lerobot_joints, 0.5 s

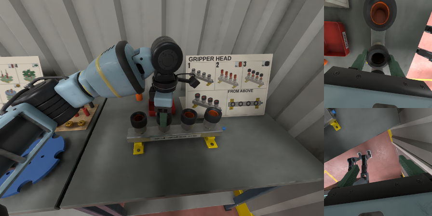R joints 36 117 25 115 -51 105 -146, 331 -397 310, 0 0 -100, 0 -100 0, 110. L joints 117 15 -71 93 88 -108 -12, 495 36 141, 0 0 -100, -100 -2 0, 56. Torso joints 376. Base. Head 7 41. Camera 209 10 435, 74 9 -66, 12 -99 0
{"right_j1.pos": 36.2, "right_j2.pos": 116.8, "right_j3.pos": 25.4, "right_j4.pos": 114.6, "right_j5.pos": -50.8, "right_j6.pos": 105.0, "right_j7.pos": -145.5, "right_grip.pos": 100, "left_j1.pos": 116.9, "left_j2.pos": 15.4, "left_j3.pos": -71.1, "left_j4.pos": 92.7, "left_j5.pos": 88.4, "left_j6.pos": -108.5, "left_j7.pos": -12.5, "left_grip.pos": 51, "t1.pos": 375.8, "forward.pos": 0.0, "left.pos": 0.0, "turn_left.pos": 0.0, "pan.pos": 6.9, "tilt.pos": 41.4}

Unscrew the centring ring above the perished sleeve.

{"right_j1.pos": 36.2, "right_j2.pos": 116.8, "right_j3.pos": 25.4, "right_j4.pos": 114.6, "right_j5.pos": -50.8, "right_j6.pos": 105.0, "right_j7.pos": -145.5, "right_grip.pos": 100, "left_j1.pos": 116.1, "left_j2.pos": 15.1, "left_j3.pos": -70.0, "left_j4.pos": 92.6, "left_j5.pos": 87.7, "left_j6.pos": -109.4, "left_j7.pos": 22.7, "left_grip.pos": 44, "t1.pos": 375.8, "forward.pos": -0.1, "left.pos": -0.1, "turn_left.pos": 0.0, "pan.pos": 6.8, "tilt.pos": 41.5}
